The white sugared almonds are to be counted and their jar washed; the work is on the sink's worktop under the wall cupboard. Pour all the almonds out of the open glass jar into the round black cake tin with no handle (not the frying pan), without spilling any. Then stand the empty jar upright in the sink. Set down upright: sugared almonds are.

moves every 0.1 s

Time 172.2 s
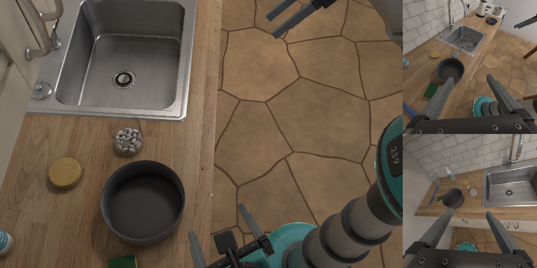C561 R537659411427564475500537593080e542579389 L505656301481565573588477542080e561651220

hold
R500502500 L500502500
R500507500e500507500 L500507500e500507500
R500514500e500514499 L500514500e500514500
R500520500e500520500 L500520500e500520500
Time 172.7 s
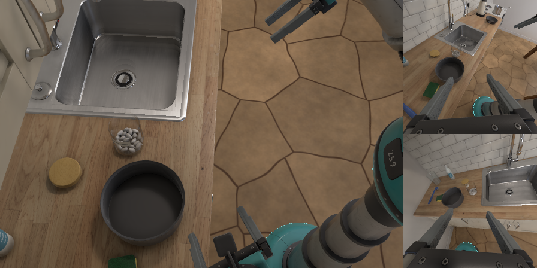C561 R537663411427564475500537593080e542582389 L505660301481565573588477542080e561655220

R500524500e499523502 L500524500e501522500
R500525500e499524503 L500525500e502523500
R500522500e500521501 L500522500e501521500
R500520500e500520500 L500520500e500520500
R500520500e500520500 L500520500e500520500
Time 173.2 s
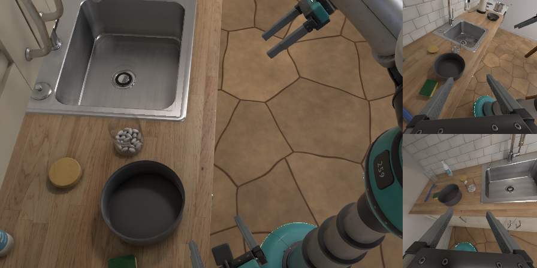C561 R537676411427564475500537593080e542594390 L505673301481565573588477542080e562666220

R500520500e500520500 L500520500e500520500
R500520500e500520500 L500520500e500519500
R500519500e500520499 L500519500e500519500
R500519500e500520499 L500519500e500520500
R500520500e500520500 L500520500e500520500
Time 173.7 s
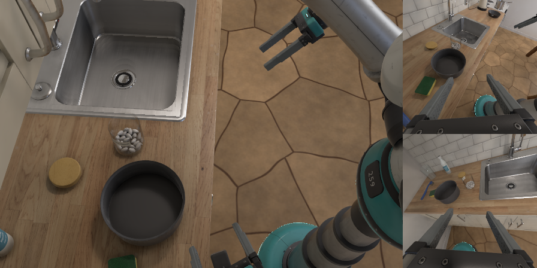C561 R537687411427564475500537593080e542605390 L505684301481565573588477542080e562677220

R500519500e501519500 L500520500e500520500
R500518500e501518498 L500518500e499519500
R500514500e501517495 L500513500e497518500
R500507500e501510496 L500507500e497511500
hold
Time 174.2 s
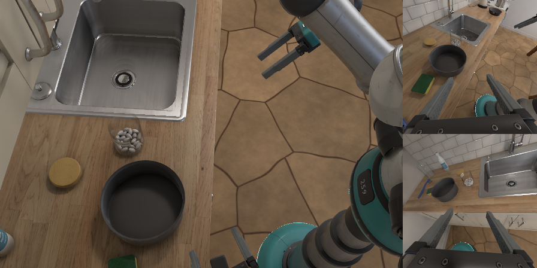C561 R537693411427564475500537593080e542614389 L505690301481565573588477542080e561686220

hold
hold
hold
R499501500
R492501501501499500500e503494497
R481500501502497500500e505490491
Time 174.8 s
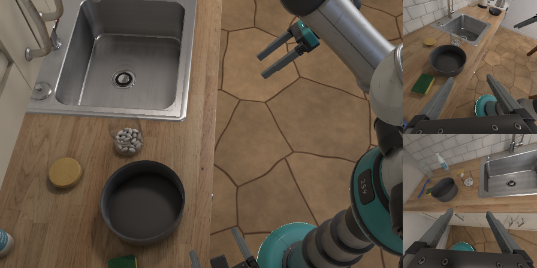C561 R535694412427564475500536593080e543613388 L505690301481565573588477542080e561686220

R466500502503494500500e499495483
R455501502503492500500e492503479
R448502501504492500500e488508478
R447502499505492501500e487511479
R447502497505491501500e485516480
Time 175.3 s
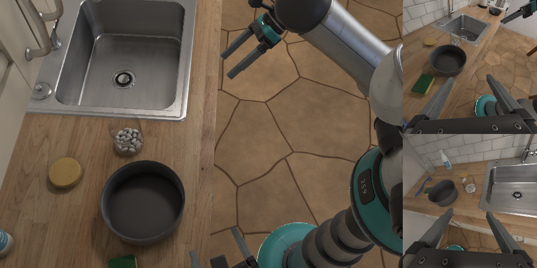C561 R514694412431565470488531594080e539614378 L505690301481565573588477542080e561686220

R447503496505491501500
R447505494505490501500
R448506492505490501500
R449507490506489501500
R449509488507488501500
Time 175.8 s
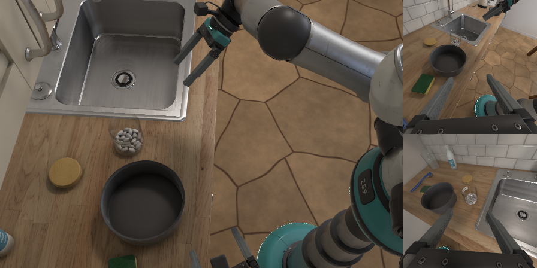C561 R483697407437568462467521592080e533623372 L505690301481565573588477542080e561686220

R450511486507486501500
R453513484507485501500
R459515482508485501500
R467517480509484502500
R477519479509484502500
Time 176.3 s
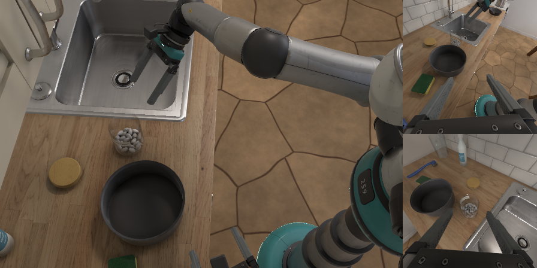C561 R459704397448573455442508581080e527637372 L505691301481565573588477542080e561686220

R486520481508485501500
R494516485506488501500
R499510490504492501500
R501505495502496501500
hold
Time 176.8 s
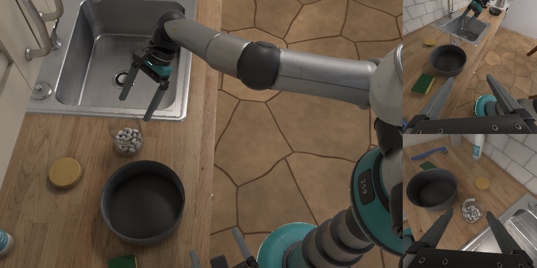C561 R456711390456576453427500569080e526643371 L505691301481565573588477542080e561686220

hold
hold
R502503495500500500463
R505508490
R504515485
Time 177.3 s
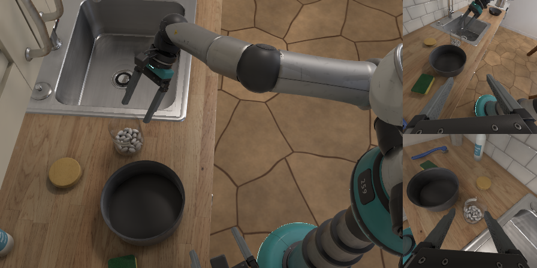C561 R457713388456576453427500569065e526643369 L505691301481565573588477542080e561686220

R501521483
R497523484
R495521487
R494520489
R493518491
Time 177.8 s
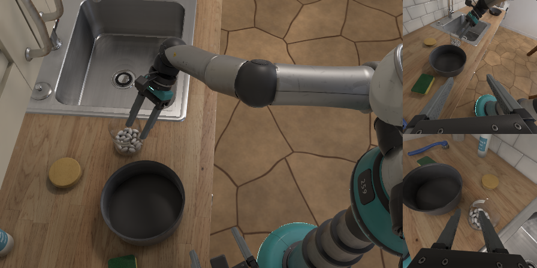C561 R455724380456576453427500569043e525649365 L505691301481565573588477542080e561686220

R493516493
R494514495
R496510496
R497507497
hold
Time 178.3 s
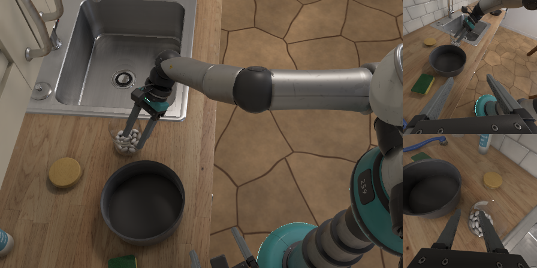C561 R453731377456576453427500569043e525654365 L505691301481565573588477542080e561686220

hold
hold
R500500500500500500460
R500500500500500500460
R500500500500500500461
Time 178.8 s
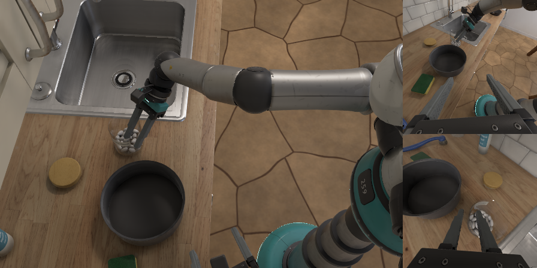C561 R453731377456576453427500569025e525654365 L505691301481565573588477542080e561686220

hold
hold
hold
hold
hold
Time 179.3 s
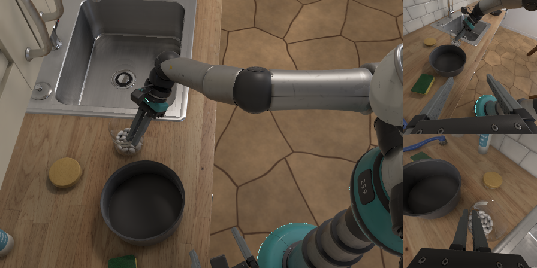C561 R453731377455576453427500569009e525654365 L505691301481565573588477542080e561686220

hold
hold
R500496500
R501489499e500490500
R501474498
R502461497500500499500
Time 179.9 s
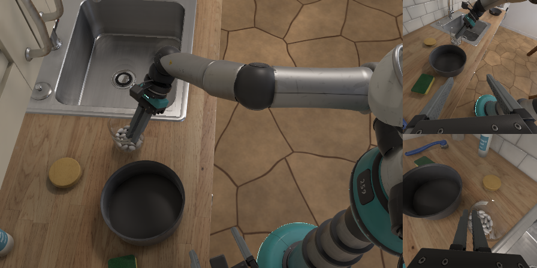C561 R453724376456577453427501569009e525650364 L505691301481565573588477542080e561687220

R506454492498500493500
R511453488496500487500
R514457482494499484500
R516461478493500483500
R519468474493500483500
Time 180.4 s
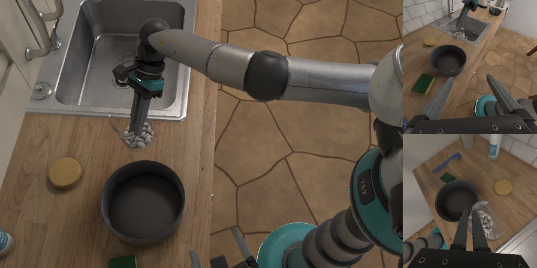C561 R460701367478581446431526568009e527638362 L505691301481565573588477542080e561687220

R520473470493500483500
R522479465493500483500
R523484462494500483500
R523490461494500482500
R523496461493500482500
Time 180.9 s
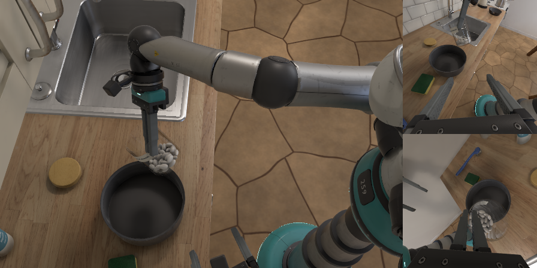C561 R473693348504577436445555563009e529635356 L505691301481565573588477542080e561687220

R522502463493500482500
R520507465493500483500
R516512468493500483500
R512516474493501483500
R507516484494501486500
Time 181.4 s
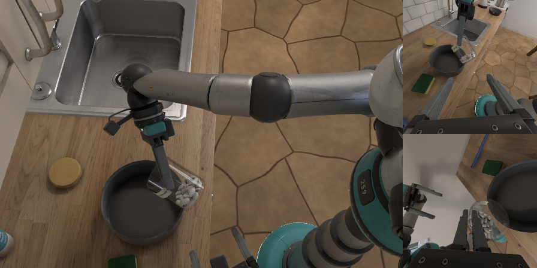C561 R482699331527563427468577555008e528642353 L505691301481565573588477542080e561687220

R503512492496500490500
R502506497498500495500
hold
R500499500
R500499500500500499500
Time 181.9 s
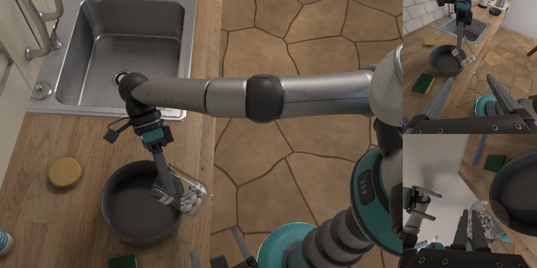C561 R482702329530560426472580553008e526647355 L505691301481565573588477542080e561687220

hold
hold
hold
hold
R500499500
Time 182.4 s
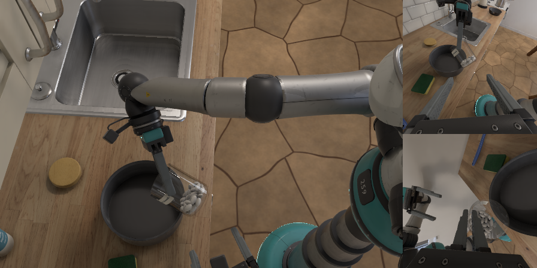C561 R482702330531560426473580553008e526647356 L505691301481565573588477542080e561687220

hold
R498500498499503497500
R495501496498506495500
R491502493496510492500
R489502491495513490500
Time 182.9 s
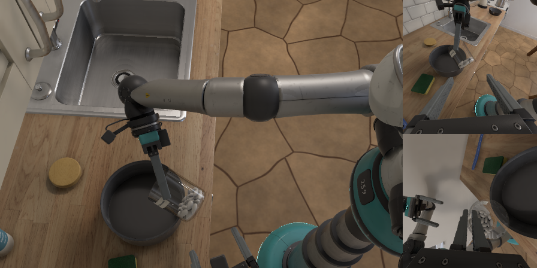C561 R479703327527554420486584552009e526650358 L505691301481565573588477542080e561687220

R488503491494514489500
R487503491494514490500
R488503492493513490500
R488502492492513490500
R488501494491513490500e500511501
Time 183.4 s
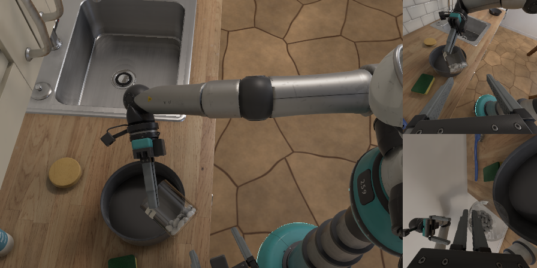C561 R473705322514539409515590541008e525655361 L505691301481565573588477542080e561687220

R488500495491513490500e500513499 Le501500500
R490500495490511490500e501512500
R491499497490510491500e500510500 Le500500500
R491497500491510492500e499507501
R492496500491509493500e500505501
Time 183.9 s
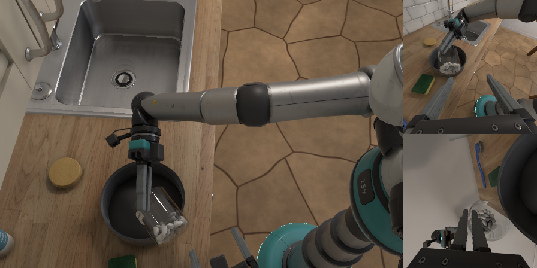C561 R467704321499522402536591520008e525660361 L505690301481565573588477542080e561686220

R493499501490508493500e501511501
R492497502489507494500
R493497504490507494500
R493497506490507494500e501509503
R494498506489506494500
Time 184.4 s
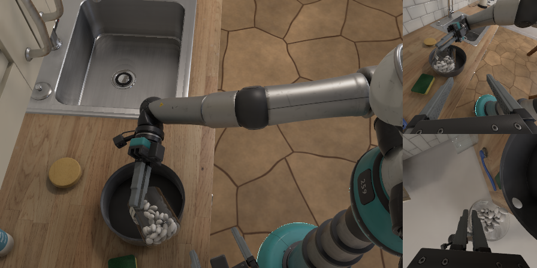C561 R463704322488506401547588500008e525666362 L505691301481565573588477542080e561686220

R495498506489505494500
R495496507489505495500
R495495507489505495500
R495493507488504495500e503512504
R495489508488503495500
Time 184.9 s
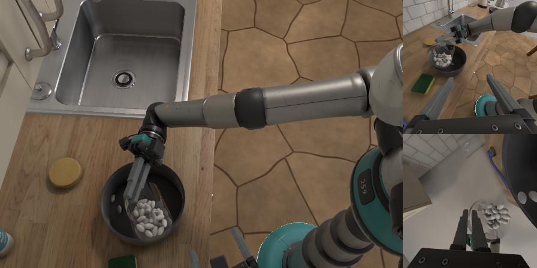C561 R460701326479486403555580476008e526671366 L505691301481565573588477542080e561686220

R496486508488502495500
R497484508488502495500
R498487506490502496500
R498491504494501497500
R499495502497500499500
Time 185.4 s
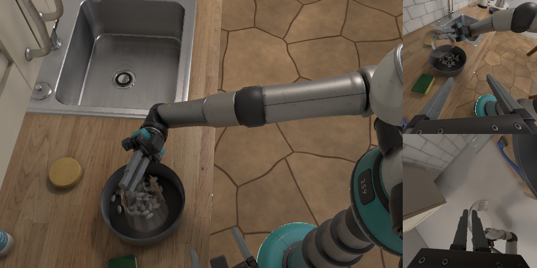C561 R458695330474472407559571462008e526672368 L505691301481565573588477542080e561686220

hold
hold
hold
hold
hold
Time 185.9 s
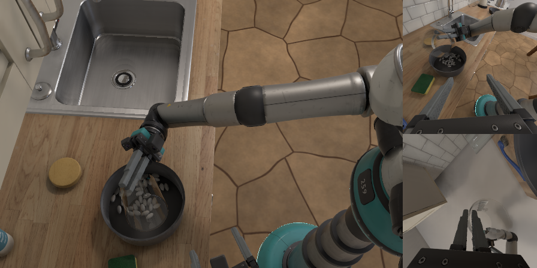C561 R458695330475472407559571462008e526673368 L505691301481565573588477542080e561686220

hold
hold
hold
R500495502502500500500
R499491506506501502500
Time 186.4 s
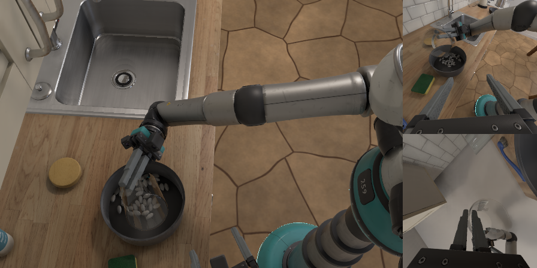C561 R458694330474475407558573464008e526671368 L505691301481565573588477542080e561686220

R498487515511502504500
R497487523515503505500
R495489528517503506500
R495493530517502506500
R495496533517503506500
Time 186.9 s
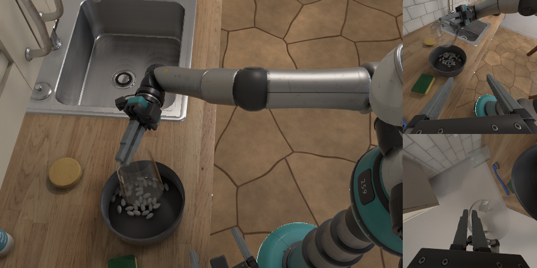C561 R456689344471501404548587486008e524659369 L505691301481565573588477542080e561686220

R495499534517503506500
R494500534517503505500
R494502533517503505500
R494503534517503505500
R495503534518503505500
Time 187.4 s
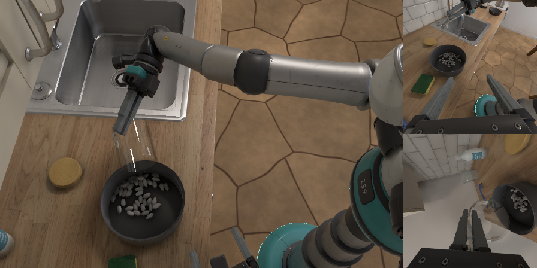C561 R453690361466526410539591512008e525654376 L505691301481565573588477542080e561686220

R495504535518503505500 L500499500
R494505534518503505500 L500498500
R494506534517503504500 L500497500
R494506536518504504500 L500496500
R494506536518504504500 L501494500
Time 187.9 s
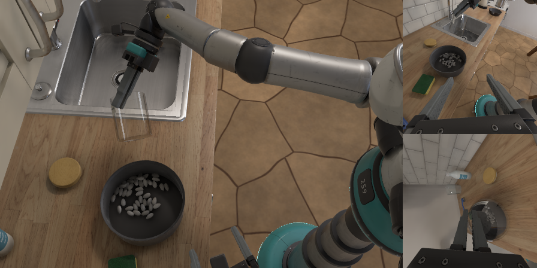C561 R449694382456554428531584544008e526651381 L505689301481565573588477542080e560686220

R495507536518503504500 L501493500
R495508535518503503500 L500492500
R495508535518503503500 L500492500
R494507535518503503500 L500491500
R495508536519503503500 L500491500
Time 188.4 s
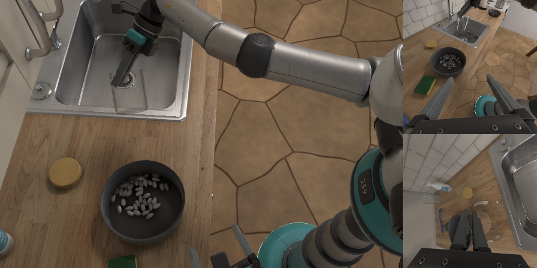C561 R445698401449572453529566569008e526651384 L505684301481565573588477542080e558684221

R495509537519503503500 L500491500
R495510536519503502500 L500491499
R495510536519503502500 L500491500
R495510535519503503500 L500491500
R496511535519503502500 L501492500
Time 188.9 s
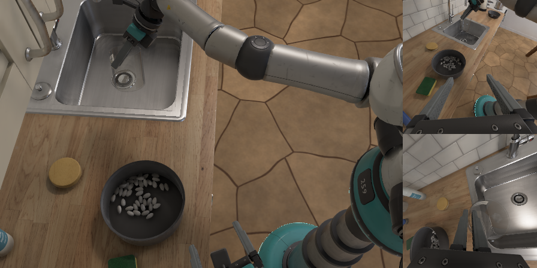C561 R442704421443580484531539587008e526653384 L505680301481565573588477542080e556682221

R496512534519503501500 L501493500
R496513534519503501500 L500493500
R496516533518503502500 L500495500
R496521534518503502500 L500497500
R496526534517503501500 L500498500
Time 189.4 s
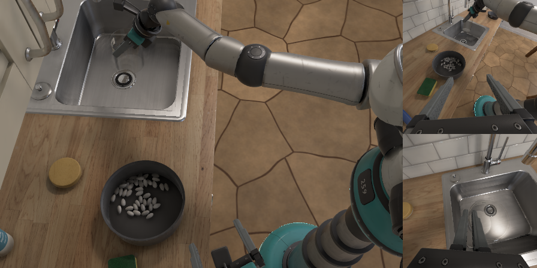C561 R440714439440579515534508594008e527661386 L505677301481565573588477542080e554681222

R497529526512503500500
R498529516506501500500
R499518506
R501505502
hold
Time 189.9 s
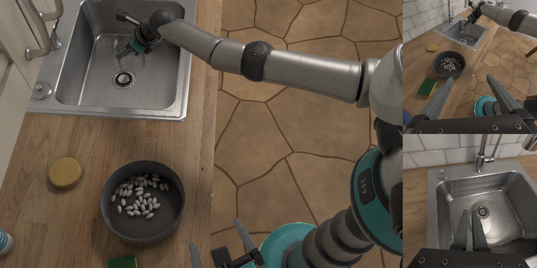C561 R439724445440577522536501593008e530668394 L505677301481565573588477542080e554681222

R500498499501500500500
R500499500
hold
hold
R500502500 L501502499
R500507500e499509496 L500507499e500509500
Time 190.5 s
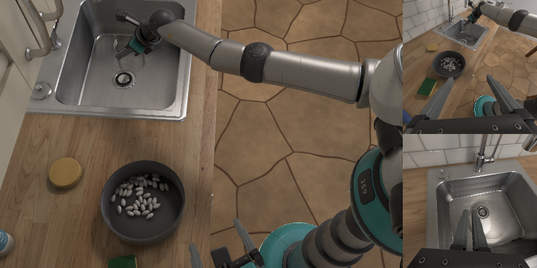C561 R439724445440577522536500593008e530668394 L505677301481565573588477542080e555681222

R500513500e498516495 L500513500e499516501
R500518499501500500500e499520496 L500519500e499520501
R500520500e500520500 L500522500e502520500
R501523501e501520502 L501524500e503521499
R500523501e501521502 L500523500e502521499
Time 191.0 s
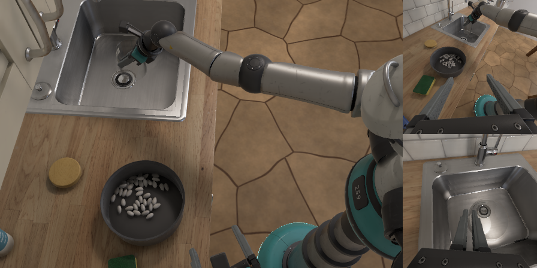C561 R439735445440577523536500593008e530679393 L505688301481565573588477542080e555691222

R499520500e500521500 L500521500e500520500
R500519500e499521499 L500520500e500521500
R500519500e499520499 L500520500e500521500
R500520500e499521499 L500521500e500521500
R500520500e500522499 L500521499e500522500
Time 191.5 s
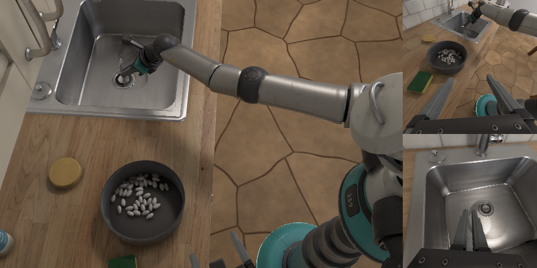C561 R439746445440577523536500593008e530690394 L505700301481565573588477542080e555703221

R500521500e500521499 L500521499e500521500
R500521500e500521499 L500521500e500521500
R500520500e500521499 L501521500e500522500
R501519500e500520499 L501520500e500521500
R500517500e499519499 L500519500e500519500
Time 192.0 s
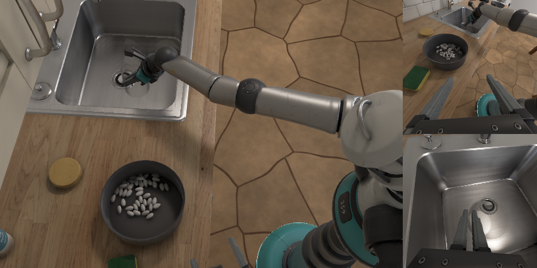C561 R439757445440577523536500593008e530702394 L505710301481565573588477542080e555714222

R500519500e499519499 L500520500e500520500
R500520500e500520499 L500521500e500521500
R500518500e500520499 L500519500e500520500
R500517500e499519499 L500518500e500519500
R500518500e499519499 L500518499e499519500
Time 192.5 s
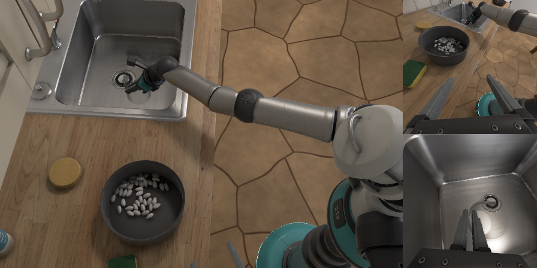C561 R439769445440577523536500593008e530713394 L505722301481565573588477542080e555725222

R500515500e498518497 L500516499e498519500
R500510500e498514496 L500511500e497515501
R500504500 L501506500e498508501
Le500502500
hold
